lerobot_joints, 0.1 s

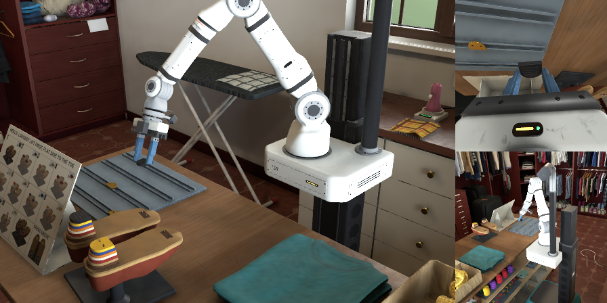R joints 37 27 114 48 31 -89, 539 -261 152, 44 14 -89, -21 98 4, 43. Torso joints 505. Base. Camera 1305 980 806, -61 -68 -41, -74 68 -2
{"j1.pos": 37.5, "j2.pos": 27.3, "j3.pos": 113.7, "j4.pos": 47.5, "j5.pos": 31.0, "j6.pos": -88.9, "grip.pos": 39, "t1.pos": 505.0, "forward.pos": 0.0, "left.pos": 0.0, "turn_left.pos": 0.0}

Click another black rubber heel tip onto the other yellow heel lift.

{"j1.pos": 30.5, "j2.pos": 28.4, "j3.pos": 108.1, "j4.pos": 39.8, "j5.pos": 35.1, "j6.pos": -74.4, "grip.pos": 30, "t1.pos": 505.0, "forward.pos": 0.0, "left.pos": 0.0, "turn_left.pos": 0.0}
